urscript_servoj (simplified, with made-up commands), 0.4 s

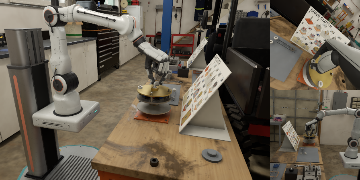R joints 8 -9 109 -4 48 -24, 593 -29 142, 3 2 -100, 100 -1 3, 6, tips 22 47 176, 22 86 178, 10 64 89, -14 61 79, -31 60 72. Torso joints 317. Base. Camera 718 -954 419, -23 91 -33, 97 25 1
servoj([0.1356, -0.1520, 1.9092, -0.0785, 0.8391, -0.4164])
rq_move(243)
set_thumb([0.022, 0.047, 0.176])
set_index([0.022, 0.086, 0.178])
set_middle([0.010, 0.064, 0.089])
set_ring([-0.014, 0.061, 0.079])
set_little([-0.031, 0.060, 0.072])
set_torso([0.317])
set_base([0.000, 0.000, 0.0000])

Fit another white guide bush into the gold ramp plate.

rq_move(236)
set_thumb([0.022, 0.044, 0.176])
set_index([0.022, 0.088, 0.178])
set_ring([-0.015, 0.060, 0.079])
set_little([-0.030, 0.059, 0.073])
set_base([0.000, 0.000, -0.0001])
